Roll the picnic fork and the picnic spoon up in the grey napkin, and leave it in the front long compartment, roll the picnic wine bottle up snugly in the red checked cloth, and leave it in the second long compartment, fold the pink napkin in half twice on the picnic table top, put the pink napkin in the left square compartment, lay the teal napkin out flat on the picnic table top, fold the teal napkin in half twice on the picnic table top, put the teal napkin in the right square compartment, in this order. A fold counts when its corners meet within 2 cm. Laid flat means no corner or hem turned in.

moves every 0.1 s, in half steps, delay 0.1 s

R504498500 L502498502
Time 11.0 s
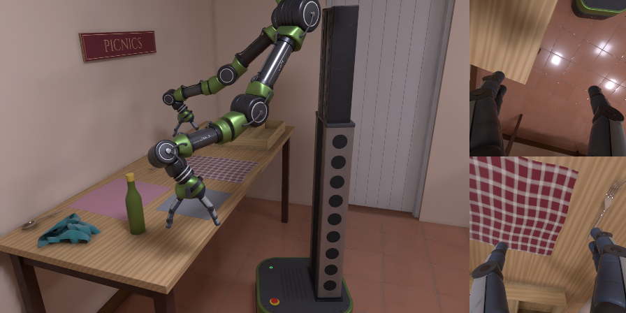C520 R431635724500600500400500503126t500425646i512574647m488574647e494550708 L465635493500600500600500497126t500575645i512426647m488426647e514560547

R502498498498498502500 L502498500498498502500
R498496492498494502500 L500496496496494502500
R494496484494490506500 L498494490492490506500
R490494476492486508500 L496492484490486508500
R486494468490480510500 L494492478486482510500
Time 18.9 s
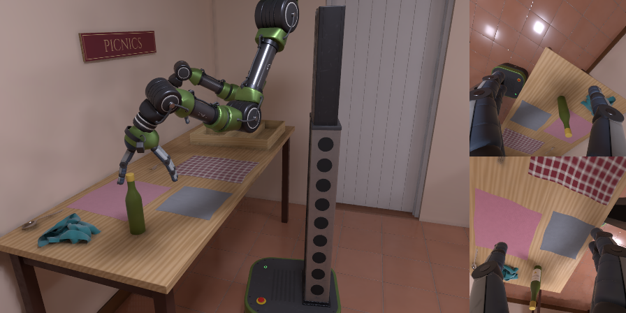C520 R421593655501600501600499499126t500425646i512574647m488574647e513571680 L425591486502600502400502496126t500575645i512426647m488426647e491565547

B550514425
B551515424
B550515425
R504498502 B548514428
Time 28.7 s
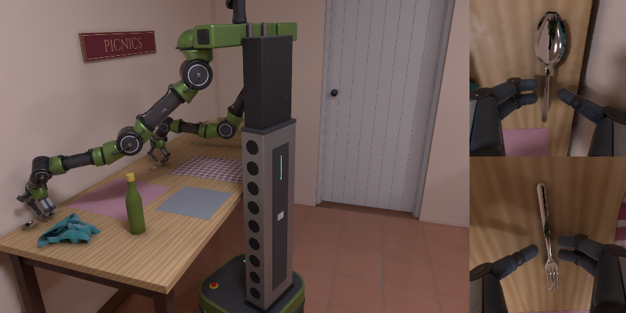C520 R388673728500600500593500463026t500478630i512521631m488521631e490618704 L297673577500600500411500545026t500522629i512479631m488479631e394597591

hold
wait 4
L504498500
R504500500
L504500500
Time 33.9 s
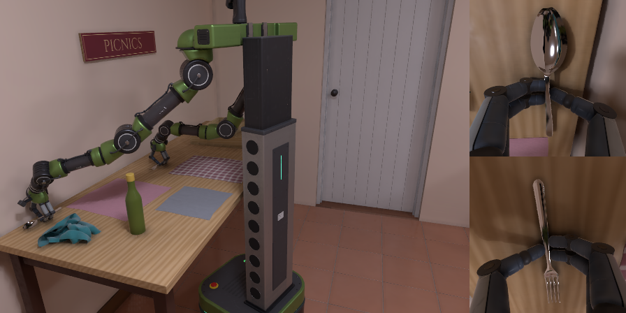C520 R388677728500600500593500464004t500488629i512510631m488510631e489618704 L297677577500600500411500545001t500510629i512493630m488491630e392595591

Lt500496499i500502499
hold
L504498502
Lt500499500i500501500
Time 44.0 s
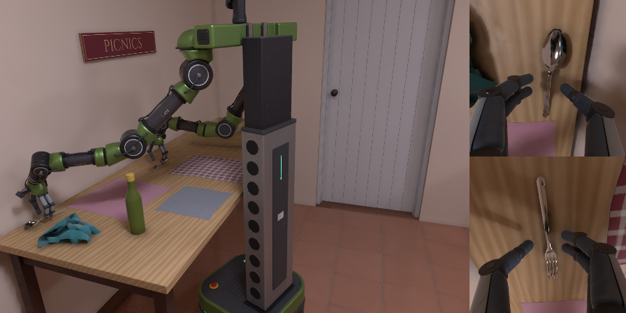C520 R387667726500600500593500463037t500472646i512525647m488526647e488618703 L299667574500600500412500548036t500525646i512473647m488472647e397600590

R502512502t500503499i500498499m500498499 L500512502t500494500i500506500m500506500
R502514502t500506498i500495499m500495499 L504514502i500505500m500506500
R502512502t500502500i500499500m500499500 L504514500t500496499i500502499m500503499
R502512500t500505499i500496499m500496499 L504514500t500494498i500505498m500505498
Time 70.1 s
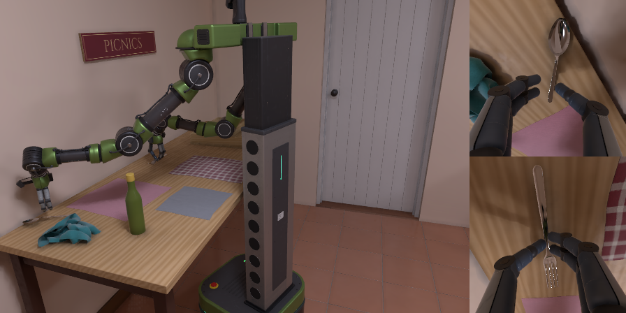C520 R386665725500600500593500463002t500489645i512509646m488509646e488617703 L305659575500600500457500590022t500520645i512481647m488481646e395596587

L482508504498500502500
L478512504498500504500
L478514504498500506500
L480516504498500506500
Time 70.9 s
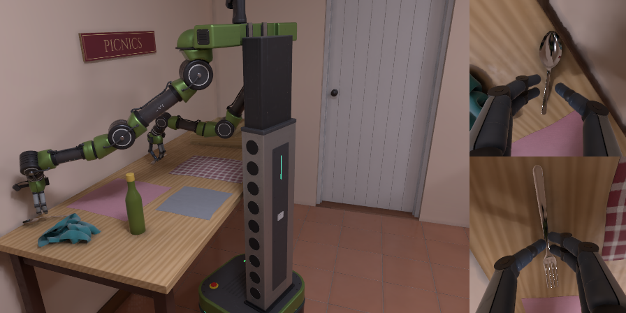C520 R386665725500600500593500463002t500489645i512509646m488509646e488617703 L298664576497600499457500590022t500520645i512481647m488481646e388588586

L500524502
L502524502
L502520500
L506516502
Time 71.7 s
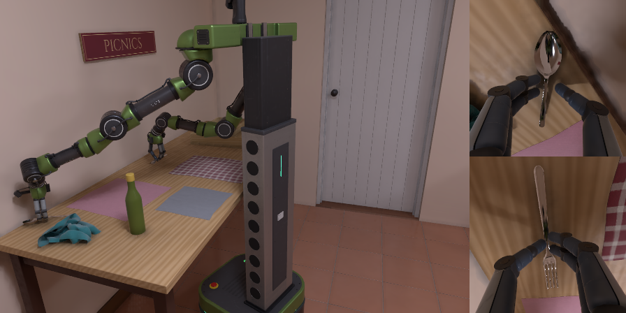C520 R386665725500600500593500463003t500489645i512509647m488509646e488617703 L297671576496600498458500591022t500520645i512481647m488481646e383580585

Le500498500
Le500498500
Le500498500
Le500498500
Le500498500
hold
L508496500
L510496500500500502500
L512494500
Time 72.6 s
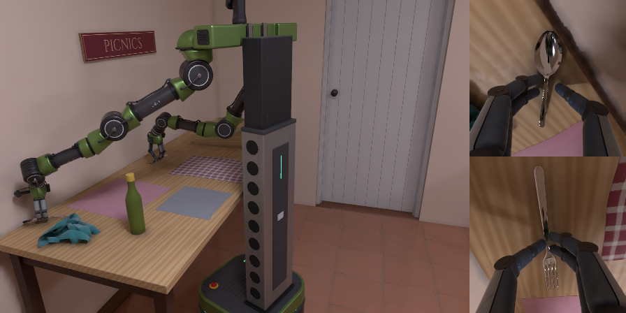C520 R386665725500600500593500463002t500489645i512509647m488509646e488617703 L298671576496600498458500591022t500520645i512481647m488481646e384581585

L514496500
L512496500
L512496500
hold
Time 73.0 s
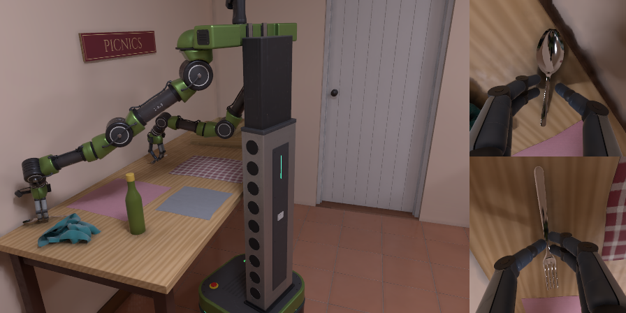C520 R386665725500600500593500463002t500489645i512509647m488509646e488618703 L299671576495600498458500591022t500520645i512481647m488481646e388588586

hold
hold
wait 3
Lt500495500i500505500m500504500
hold
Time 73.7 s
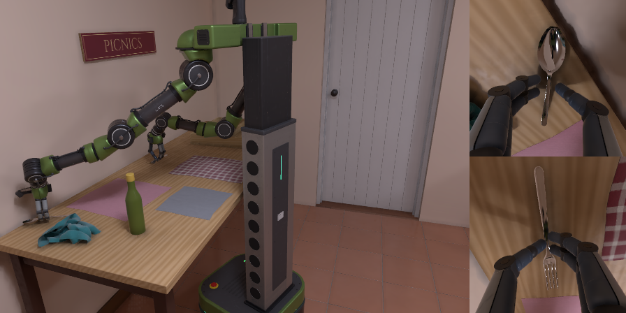C520 R386665725500600500593500463002t500489645i512509647m488509646e488618703 L299671576495600498458500591021t500519645i512481647m488481646e389588586

Lt500495500i500505500m500504500
Ri500492496 Lt500495500i500506500m500505500
Lt500495500i500506500
Lt500495500i500506500m500505500
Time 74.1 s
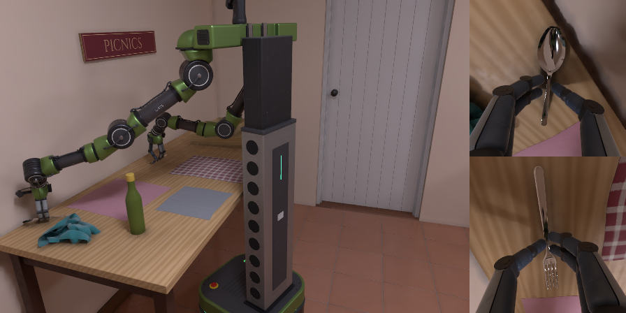C520 R386665725500600500593500463002t500489645i512509646m488509646e488618703 L299671576495600498458500591008t500513645i512488647m488486646e388588586

Lt500495500i500506500m500505500
Lt500495500i500506500m500505500
Lt500501500i500501499m500505500
Lm500505500
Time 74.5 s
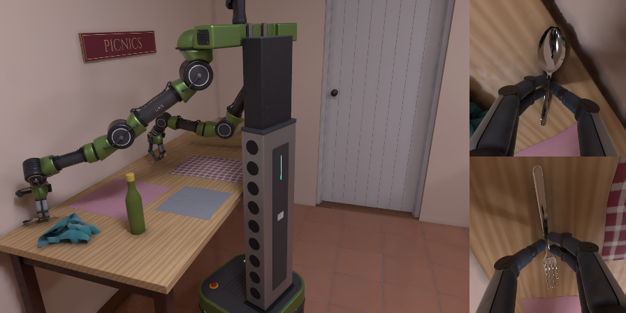C520 R386665725500600500593500463002t500489645i512509646m488509646e488617703 L299671576495600498458499591002t500510646i512491648m488491647e388588586

Lt500495498i500505498m500501499
Lt500490496i500508497m500503498
Lt500486495i500510497m500505497
Lt500490496
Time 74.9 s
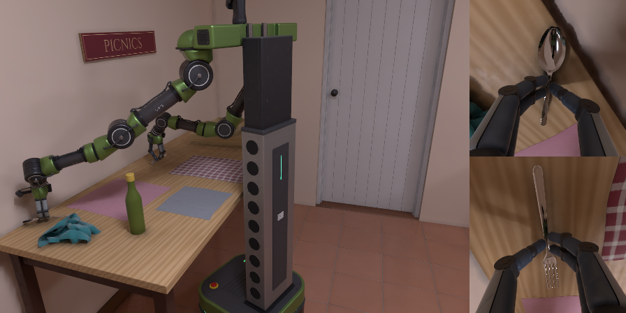C520 R386665725500600500593500463002t500489645i512509646m488509646e488617703 L299670576495600498458499591000t500508645i512492647m488493646e388588586

Lt500496498i500507497m500502499
Lt500499500i500505498
Lt500498499i500505498m500501500
Lt500496499m500502499
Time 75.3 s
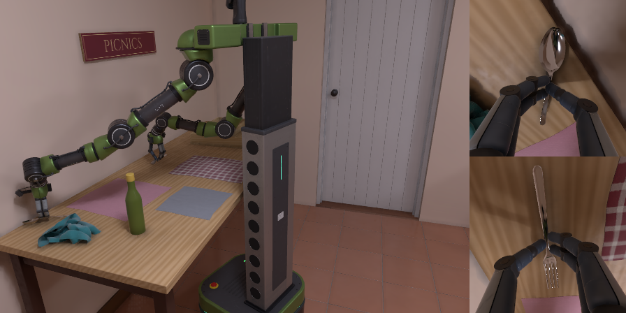C520 R386665725500600500593500463002t500489645i512509646m488509646e488617703 L299670576495600498458499591000t500505644i512495646m488494645e388588586

L504498500t500495498i500506498m500503499
hold
Lt500494498i500507497m500504499
hold
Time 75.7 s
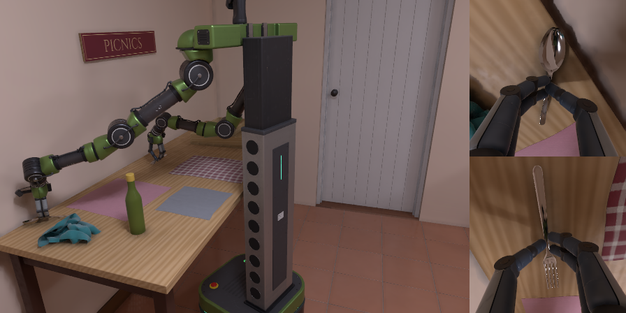C520 R386665725500600500593500463002t500489645i512509646m488509646e487617703 L299670576495600498458499591000t500505644i512495646m488495645e388588586

L504496500i500507497
Lm500503498
hold
hold
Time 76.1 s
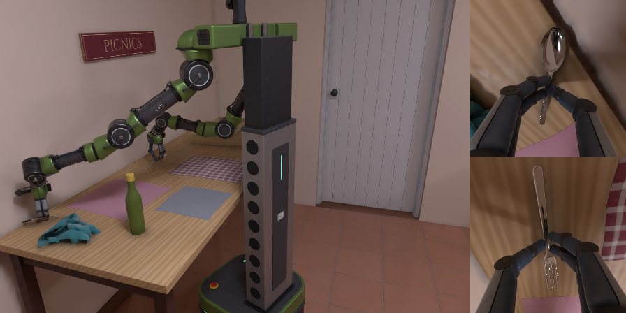C520 R386665725500600500593500463002t500489645i512509646m488509646e488617703 L299670576495600498458499591000t500504644i512495646m488495645e388588586

hold
hold
hold
hold
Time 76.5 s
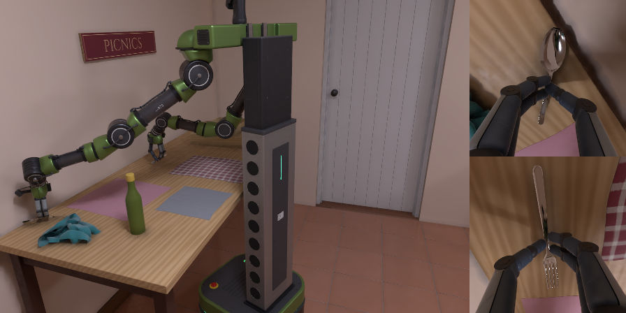C520 R386665725500600500593500463002t500489645i512509646m488509646e488617703 L299670576495600498458499591000t500504644i512495646m488495645e388588586

hold
Lt500496497i500505497m500503499
Lt500502499i500499499m500497500
Lt500511501i500491500m500491501
Lt500514502i500488501m500488502
Lt500513502i500489501
Lt500507501
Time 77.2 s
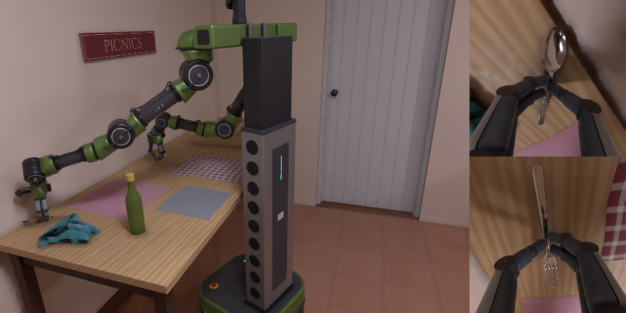C520 R386665725500600500593500463002t500489645i512509646m488509646e488618703 L299670576495600498458500591011t500515645i512487646m488486646e388588586

Lt500502500m500498500
hold
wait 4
L508498502502500502500
L512502504502500506500
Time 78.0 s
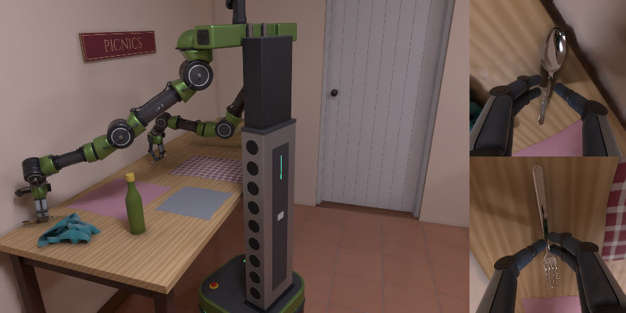C520 R386665725500600500593500463002t500489645i512509646m488509646e488618703 L299670576495600499458499591019t500519645i512483647m488483646e388588586

L518504504506502508500
L520500504508504512500
L520498504510504512500
L522498506510504512500
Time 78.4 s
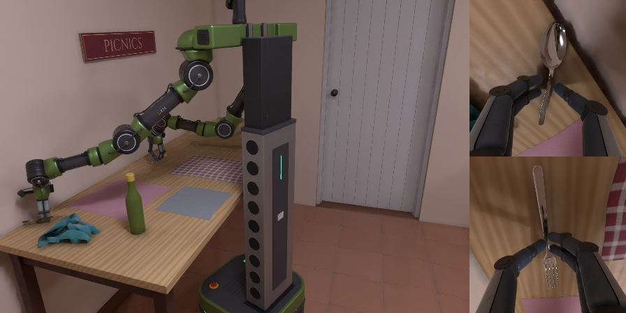C520 R386665725500600500593500463002t500489645i512509646m488509646e488618703 L301671576490599503460493591019t500519645i512483647m488483646e394596586

L518496504510504514500
L516496506510504514500
L514496504512504514500
L512498504512502512500
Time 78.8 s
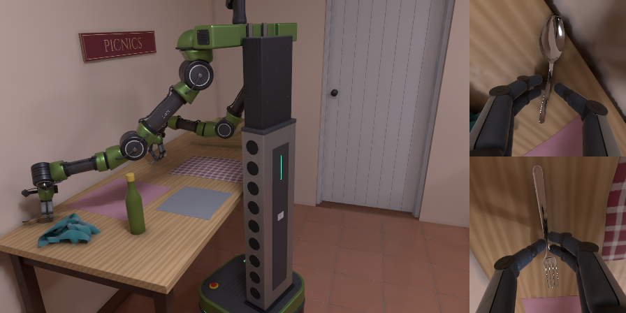C520 R386665725500600500593500463002t500489645i512509646m488509646e488617703 L303671577482598509462485591019t500519645i512483647m488483646e400602586

L510498502512504514500
L510500502510504512500
L508500500510504514500
L506500500510502512500
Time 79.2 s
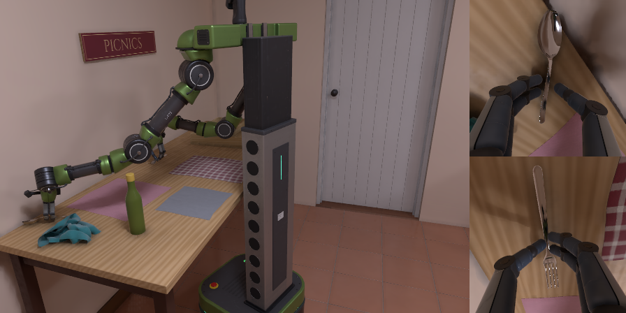C520 R386665725500600500593500463002t500489645i512509646m488509646e488617703 L304671578476596515466477591019t500519645i512483647m488483646e403604585

L506504500508502510500
L504506500506502506500
L504506500
hold
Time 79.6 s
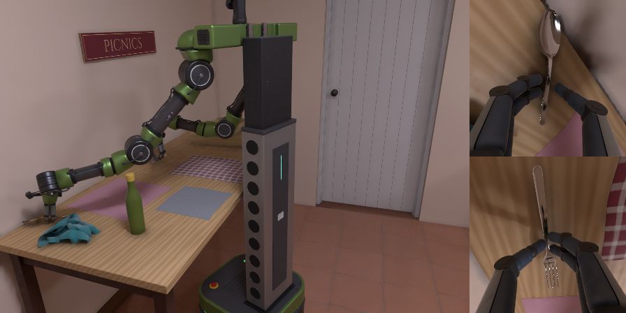C520 R386665725500600500593500463002t500489645i512509646m488509646e488617703 L304672578472594520468472590018t500519645i512483647m488484646e404605584

hold
Lm500498501
Lm500497502
hold
Lt500496500i500505500m500502501
L502502504m500503501
Lt500496500i500505500m500503501
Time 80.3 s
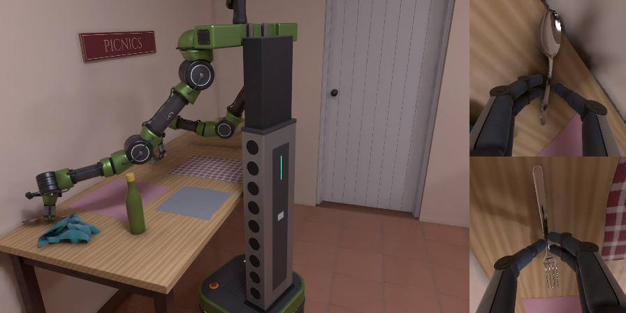C520 R386665725500600500593500463002t500489645i512509646m488509646e487617703 L305672577472594520468471590013t500516645i512486647m488487646e404605584

L502500504t500496500i500505500m500503501
Lt500496500i500505500m500503501
Lt500496500i500505500m500504501
Lt500496500i500505500m500504500
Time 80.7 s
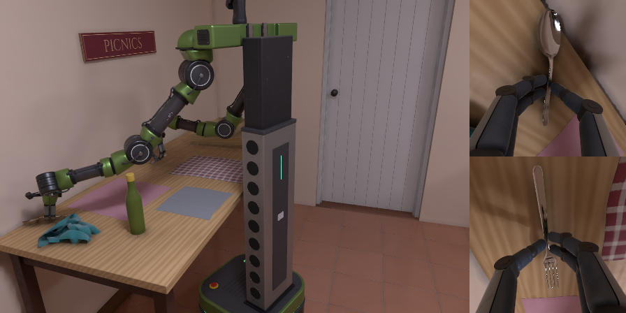C520 R386665725500600500593500463002t500489645i512509646m488509646e487617703 L304672578472594520468471590004t500512645i512491647m488491646e404605584

Lt500499500i500501500m500499500
Lt500495497i500503498m500503498
hold
Lt500494498i500505498m500505499
Lm500505499
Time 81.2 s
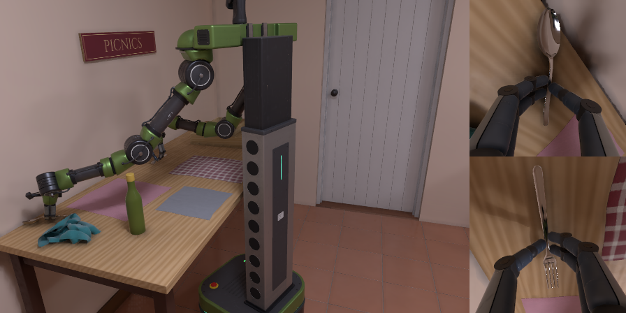C520 R386665725500600500593500463002t500489645i512509646m488509646e488617703 L304672578472594520468471590000t500510644i512493646m488492646e404605584

Lt500497499i500503499m500504499
L504498502496500498500t500499499i500501499m500501499
L502500502490498496500t500501500i500499500m500499500
L502500506486498492500t500503500i500497500m500497500
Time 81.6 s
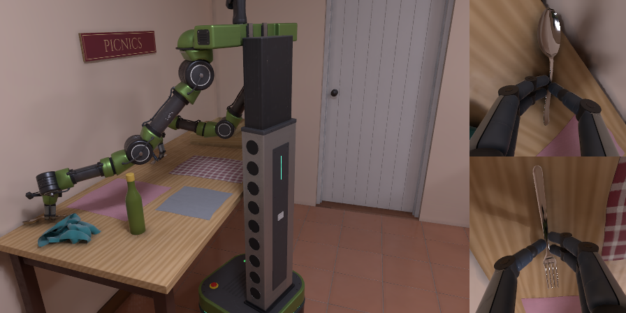C520 R386665725500600500593500463002t500489645i512509646m488509646e488617703 L304672578472594518467473591001t500510644i512493646m488492646e404605585

L502500506482496490500t500504500i500496500m500496500
L502502506480496488500t500504500i500496500m500496500
L500502506480496488500m500496500
L500502506480496488500m500495501
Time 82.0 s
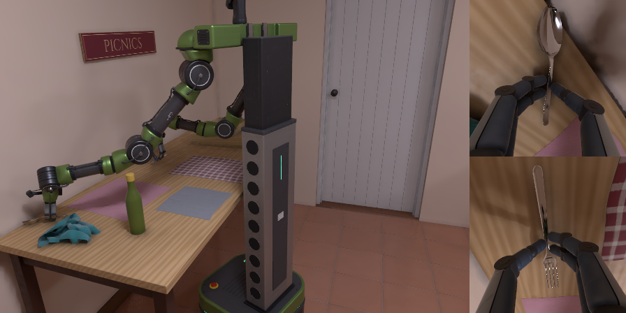C520 R386665725500600500593500463002t500489645i512509646m488509646e488617703 L304672579478597507464485592008t500514644i512489646m488490645e403606588

L500500504480496488500
L500500504482496490500t500499500m500495502
L500498502484496492500m500494502
hold
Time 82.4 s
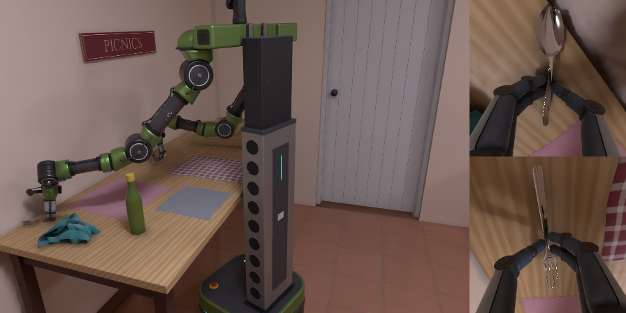C520 R386665725500600500593500463002t500489645i512509646m488509646e488617703 L304673579484599497462497592008t500514644i512488646m488489645e402605590

L502498500m500494502
hold
Lm500495502
L502498500500500500500
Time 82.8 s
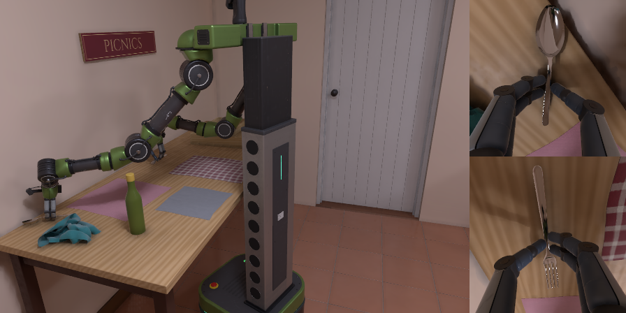C520 R386665725500600500593500463002t500489645i512509646m488509646e488617703 L304673579485599494461499592009t500513644i512488646m488487645e401605591

hold
hold
L504500500m500496502
Lt500498501i500504500m500501501
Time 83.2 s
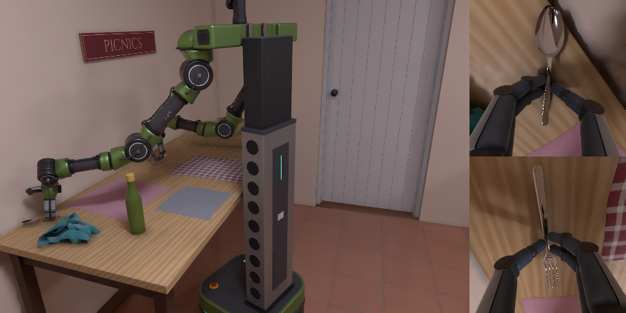C520 R386665725500600500593500463002t500489645i512509646m488509646e488617703 L304672579485599494461500592009t500513644i512488646m488486646e401605591

Lm500503501
Lt500497501m500503501
Lt500502500i500499500m500504500
Lm500505500
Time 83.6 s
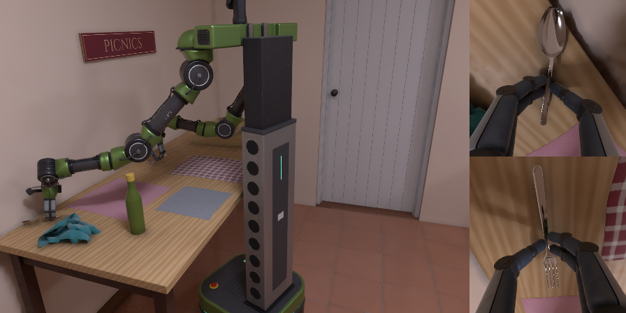C520 R386665724500600500593500463002t500489645i512509646m488509646e487617703 L304672579485599494461500592006t500512646i512490647m488488647e401605591

Lm500505500
Lt500498500i500501500m500501500
Lt500493498i500505499m500503499
Lt500488496i500508497m500506497
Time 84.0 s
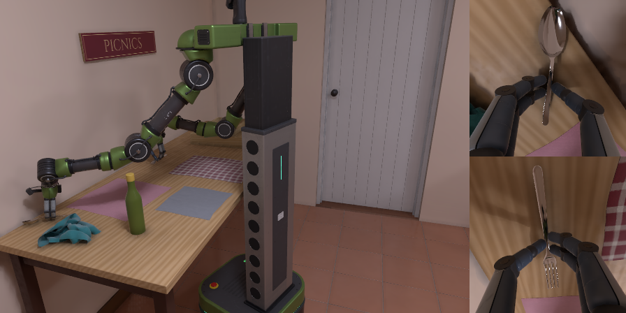C520 R386665725500600500593500463002t500489645i512509646m488509646e487617703 L304672579485599494461500592006t500513645i512490646m488490646e401605591

Lt500487494i500509496m500509496
Lt500489495
Li500509496m500510495
Lm500510496
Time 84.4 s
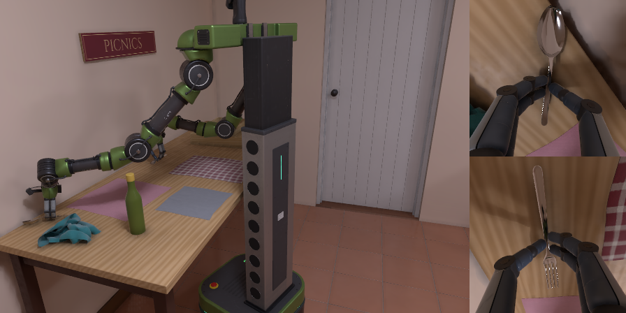C520 R386665725500600500593500463002t500489645i512509646m488509646e487617703 L304672579485599494461500592003t500511644i512492646m488490646e401605591

hold
hold
L502498502
L504496502
L502494502
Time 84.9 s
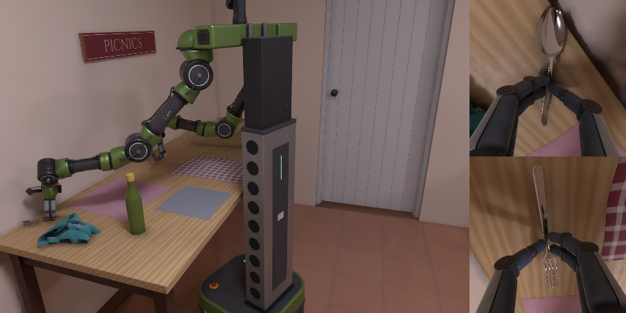C520 R386665725500600500593500463002t500489645i512509646m488509646e488617703 L304672579485599494461500592002t500510644i512492646m488490646e401605591

Ri500493498 L502490500t500492497i500508497m500509496
L502486500t500494498i500506498m500507497
L504482500
L506480500
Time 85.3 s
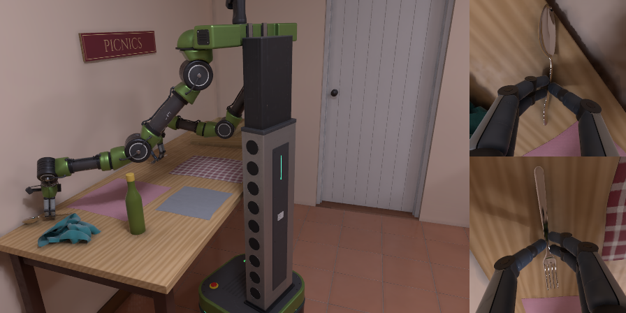C520 R386665725500600500593500463002t500489645i512509647m488509646e488617703 L304671579485599494461500592000t500509644i512494645m488493645e402605591

L508478502m500504499
L514474504
L520476508
L524478510t500495498i500503499m500503499
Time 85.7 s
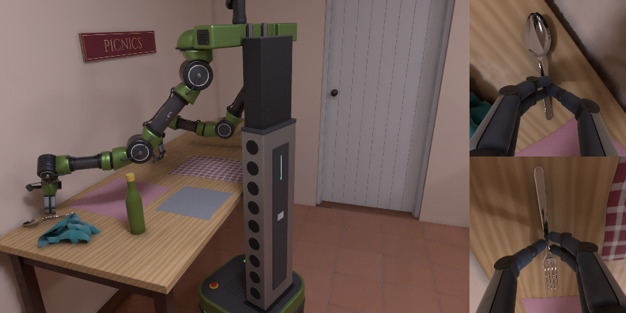C520 R386665725500600500593500463002t500489645i512509647m488509646e488617703 L306667580485599494461499592000t500506643i512496645m488496644e404607592

L526480512t500494498i500504499m500503499
L500502498t500501502i500500502m500500502
L492508494t500501503
Lt500500502
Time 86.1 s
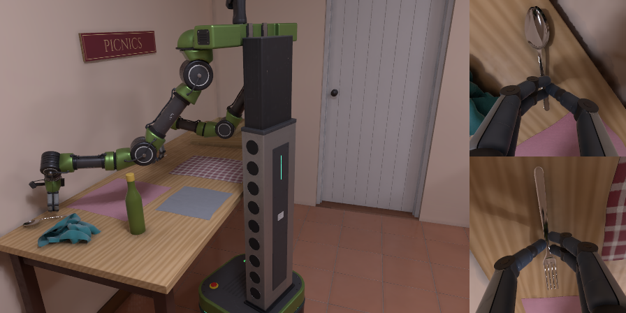C520 R386665725500600500593500463002t500489645i512509647m488509646e488617703 L307667580485599494461500592000t500506645i512496646m488495646e405608592

Lt500498499i500502499m500502499
Lt500492496i500507497m500506497
hold
L504496498500496500500t500499499i500500499m500500499
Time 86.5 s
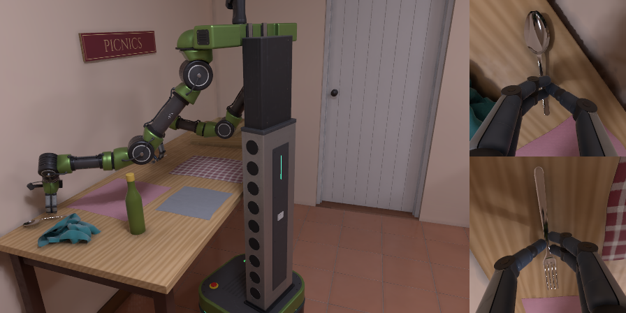C520 R386665725500600500593500463002t500489645i512509647m488509646e488617703 L306667580485599494461500592000t500504644i512497646m488497645e404608592

L504496496500494500500t500509501i500491501m500491501
L506498494500490500500t500514501i500486500m500487501
Ri500492496 L506498492500486500500i500487501m500488501
L506500492500484500500
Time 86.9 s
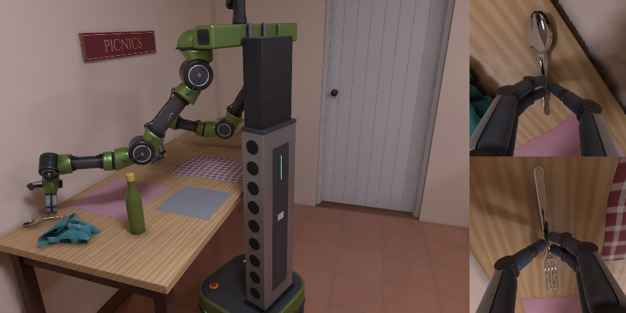C520 R386665725500600500593500463002t500489645i512509647m488509646e488617703 L306667579486599494457500590012t500516645i512486646m488486646e405608592

L506500494500484500500
L506502496500484502500i500499500
L504504496498486502500
L504508498498486500500
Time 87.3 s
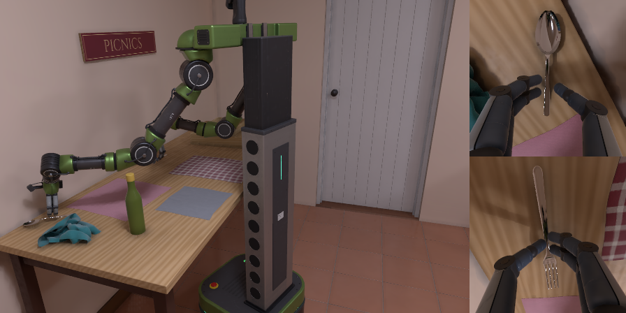C520 R386665725500600500593500463002t500489645i512509646m488509646e488617703 L307668578486599492448499586018t500518645i512483647m488483646e407610592

L502512498500490500500
L502520500500494500500
L502522500
hold
